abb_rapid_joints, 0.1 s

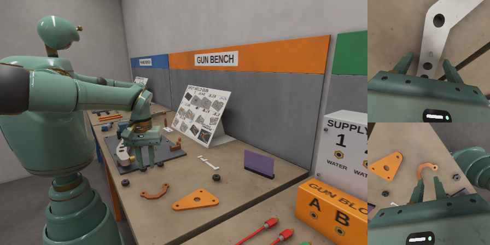R joints 70 106 -78 132 113 -89 -7, 273 -449 969, 0 0 -100, -87 50 0, 26. L joints 78 51 -82 59 112 -94 64, 553 458 886, 0 0 -100, -48 88 0, 76. Torso joints 341. Base. Camera 117 -1027 1287, 44 85 -30, 88 -48 -6
T_ROB_R: MoveAbsJ [70.2,106.3,-77.9,132.1,112.6,-89.5,-6.6], vmax, fine, tool0;
T_ROB_R: g_MoveTo 25.8;
T_ROB_L: MoveAbsJ [78.4,51.1,-82.4,58.8,111.9,-93.7,64.2], vmax, fine, tool0;
T_ROB_L: g_MoveTo 76.1;
Set_torso [341.2];
Set_base [0.0,0.0,0.0];

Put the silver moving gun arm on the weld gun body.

T_ROB_L: MoveAbsJ [76.9,50.5,-82.2,57.6,110.8,-91.7,62.9], vmax, fine, tool0;
